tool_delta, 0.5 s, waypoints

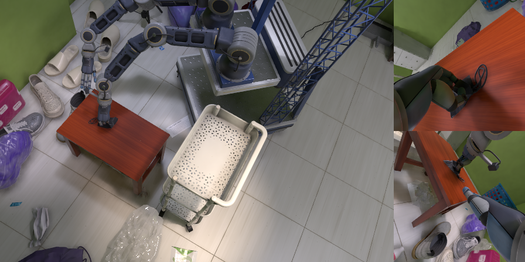R -307 1469 927, 1 99 -11, -8 -10 -99, 27, tips 47 87 62, 22 122 80, 4 131 84, -14 119 85. L -223 1479 694, 0 100 4, -1 -4 100, 0, tips 13 -32 90, 16 -43 91, 5 -38 52, -8 -36 47. Camera 1842, 14 90 41, 99 -16 0

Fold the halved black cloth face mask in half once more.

R500500500500500500499i500500500m500500501r500502497 L503498511500500500501t503491495i502508495m500500501r500500500
